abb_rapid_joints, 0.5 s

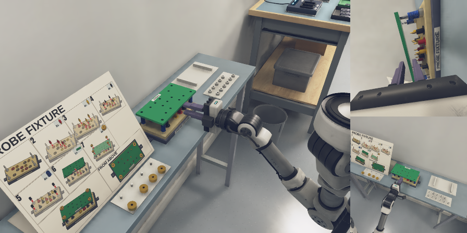R joints 132 21 -112 142 -153 45 -91, 702 -125 87, 100 0 -6, -6 0 -100, 21. Torso joints 631. Base. Camera 303 619 710, 41 -68 -61, -86 -51 -1
MoveAbsJ [131.6,20.6,-112.1,142.4,-153.5,44.5,-90.7], vmax, fine, tool0;
g_MoveTo 20.9;
Set_torso [630.7];
Set_base [0.0,0.0,0.0];

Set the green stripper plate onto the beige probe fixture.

MoveAbsJ [100.6,19.2,-78.2,145.8,-151.7,73.6,-86.6], vmax, fine, tool0;
Set_base [0.1,0.1,0.0];
